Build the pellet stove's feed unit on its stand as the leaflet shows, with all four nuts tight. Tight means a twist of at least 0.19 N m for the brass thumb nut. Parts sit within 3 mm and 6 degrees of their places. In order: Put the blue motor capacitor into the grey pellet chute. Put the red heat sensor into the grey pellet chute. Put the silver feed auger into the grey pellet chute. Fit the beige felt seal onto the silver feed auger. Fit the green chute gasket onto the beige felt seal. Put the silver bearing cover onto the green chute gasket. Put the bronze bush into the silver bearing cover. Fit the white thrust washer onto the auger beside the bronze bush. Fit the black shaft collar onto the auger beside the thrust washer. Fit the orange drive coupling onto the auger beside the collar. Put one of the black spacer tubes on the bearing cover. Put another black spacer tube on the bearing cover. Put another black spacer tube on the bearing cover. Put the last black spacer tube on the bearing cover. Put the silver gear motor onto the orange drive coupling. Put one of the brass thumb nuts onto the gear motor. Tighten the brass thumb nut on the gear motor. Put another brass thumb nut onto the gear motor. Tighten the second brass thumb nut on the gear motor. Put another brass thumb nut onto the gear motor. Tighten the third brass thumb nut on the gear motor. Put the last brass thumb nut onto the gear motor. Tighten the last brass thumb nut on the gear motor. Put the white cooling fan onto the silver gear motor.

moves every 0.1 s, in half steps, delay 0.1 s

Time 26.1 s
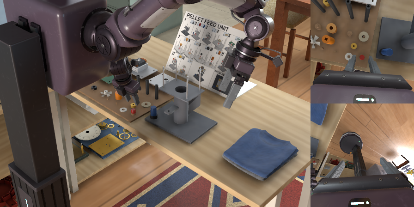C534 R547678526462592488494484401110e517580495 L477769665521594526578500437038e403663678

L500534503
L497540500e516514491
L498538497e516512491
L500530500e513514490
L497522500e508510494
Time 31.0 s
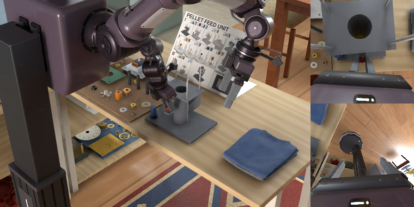C534 R547678526462592488494484401110e517580495 L514759636527594520560500420018e436666663

L496506501
L497506500
L497506502
hold
hold
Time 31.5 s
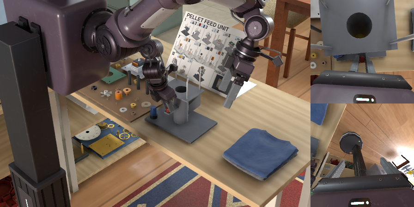C534 R547678526462592488494484401110e517580495 L514760636527594520560500420018e436667662

hold
L498500501
hold
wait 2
L497498500
hold
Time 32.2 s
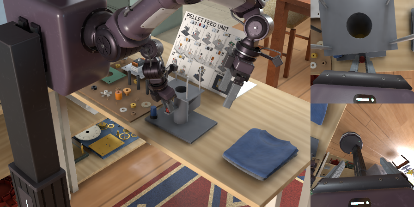C534 R547678526462592488494484401110e517580495 L514760636527594521560500420018e436667662

hold
hold
L497498500500500500520
hold
hold
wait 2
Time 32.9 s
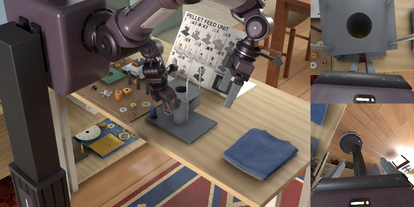C534 R547678526462592488494484401110e517580495 L514760636527594521560500420024e436667662

hold
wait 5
L496498501
hold
hold
L496496498
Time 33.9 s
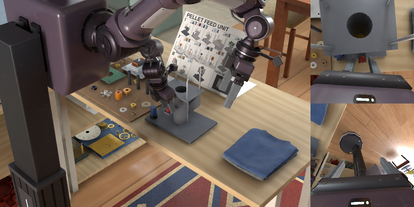C534 R547678526462592488494484401110e517580495 L514760636527594521560500420038e436667662

L490478497
L484458495
L474442499500510497500
L464436509500522497492
L453438534502530496500e443454554
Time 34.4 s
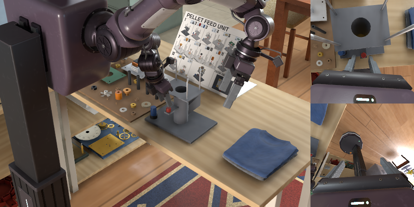C534 R547678526462592488494484401110e517580495 L509748636530594519554500416038e430663669

L446444558502536496500
L445454573502540496500
L449464582502540496500
L455472588501538494500
L461476589501538494500e405462520
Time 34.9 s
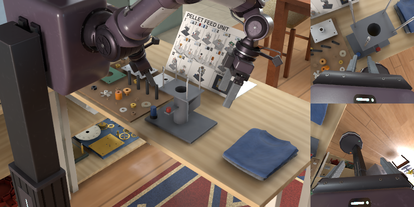C534 R547678526462592488494484401110e517580495 L495736656539592508521500402030e403650682

L463480592501538494500e421462511
L466482595501538494500
L467484594499538496500
L470484587499536496500
L474486569499530496500
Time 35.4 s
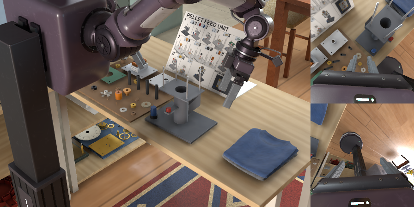C534 R547678526462592488494484401110e517580495 L487732681543590493485500401030e386642683

L477490549500522497500
L487494527
hold
L499498498500500500500
hold
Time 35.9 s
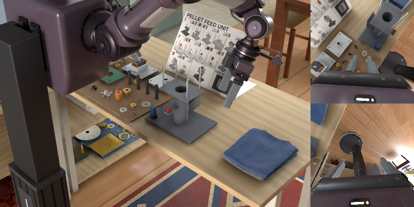C534 R547678526462592488494484401110e517580495 L484731688543589489475500403030e384641683

hold
hold
B503506497
B509517492
B515530486
B521540481
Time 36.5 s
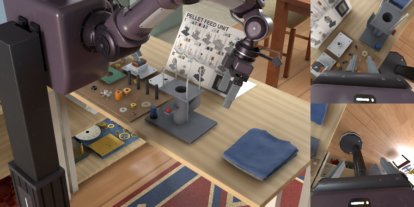C534 R545678527462592489493485401110e513580500 L485730691543590489474500403030e385641691

B525547477
B528552475
B529554474
B529553474
B526549475
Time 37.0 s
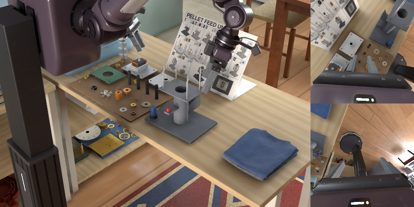C534 R533677549461592492484484403110e499580522 L488731716542589484465500406030e390641725

B522542479
B518534484
B512523489
B506511494
hold
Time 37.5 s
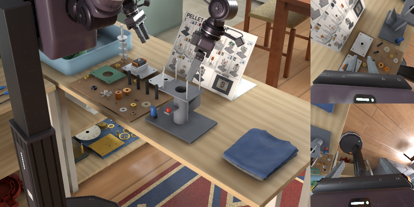C534 R526677563461592494477484404110e492580535 L493731733541589481459499409030e394641744

hold
hold
hold
hold
hold
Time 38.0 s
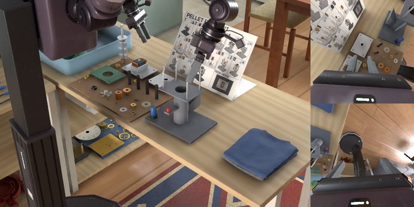C534 R527678560461592495477485404110e492580535 L493730731541589482459500409030e394641744

hold
hold
hold
L480498517500504500500
L464498542499510498500
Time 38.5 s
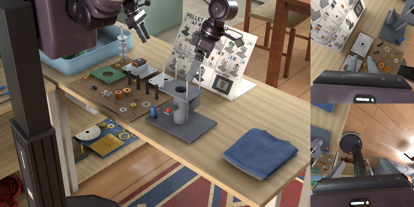C534 R527678561461592494477484404110e492580535 L493730732541589481459500409030e393641744

L454494569499516498500
L451488586499518498500
L452480593498518497500
L452476593498520497500
L452474593500520497500
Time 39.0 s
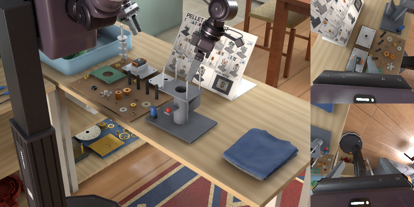C534 R527677561461592494477484404110e492580535 L481727753539588474445500416030e387638744

L449478590500520497500e527480503
L446488585499520498500
L443500577499518498500
L450514557500514500500
L461520539500510500500
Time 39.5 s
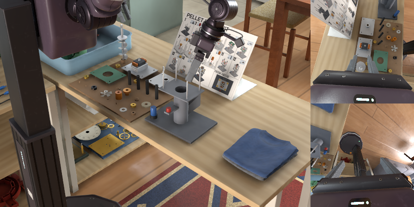C534 R527678561461592494477484404110e492580535 L466725777536587466431500428030e396635745

L477514517500506500500
hold
hold
hold
hold
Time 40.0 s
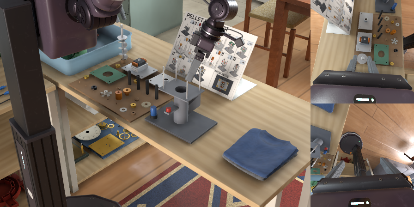C534 R527678561461592494477484404110e492580535 L463727780534587464428500430030e399636744

L499500496
hold
hold
hold
L498518494500492500500
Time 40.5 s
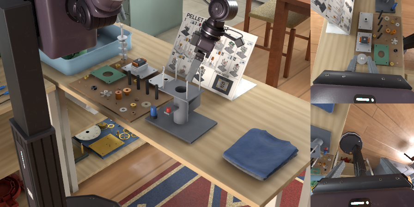C534 R527678561461592494477484404110e492580535 L463727780534587465428500430030e399636744

L500536493500484500500
L498534494500488500500
L497520500
L499508498
hold
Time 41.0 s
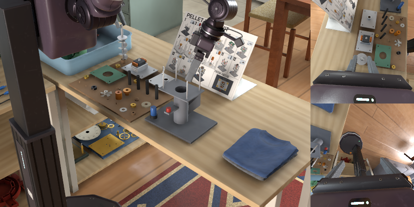C534 R527677561461592494477484404110e492580535 L463735779537587467434500425030e397640744

hold
L499498498502500499470
hold
hold
hold
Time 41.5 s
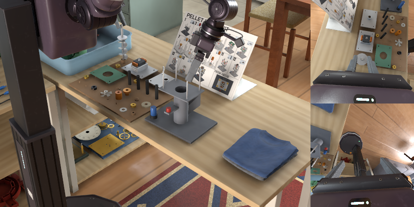C534 R527677561461592494477484404110e492580535 L463735779537587468434500425015e396640744

hold
hold
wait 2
L498476497
L498452497
L505432494
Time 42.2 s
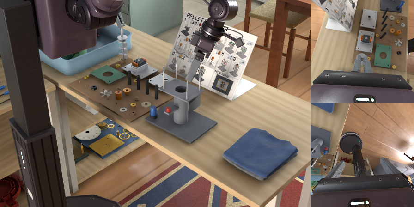C534 R527678562461592494477484404110e492580535 L463732779537587468434500425008e394638744

L515424487
L539426469
L561434455
L577446443e524482499
L582454439e532484499
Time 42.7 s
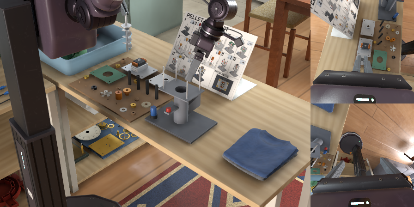C534 R526677561461592494477484404110e492580535 L473714773537587468434500425008e394631745

L582462437e538490497
L581466435
L579468432
L574470428
L573474427499502498500
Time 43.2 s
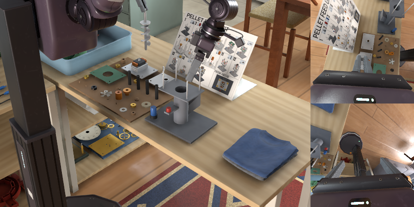C534 R527677561461592494477484404110e492580535 L496705755537587468434500425008e404630744

L573474427
L571474425
L569472422
L565472420e559490479
L561470418e558484477
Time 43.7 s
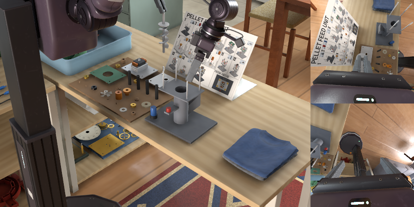C534 R527678561461592494477484404110e492580535 L516699734537587467433500426008e418628740

L555470417
L550470413
L548466410
L544468408
L537470405499502498500
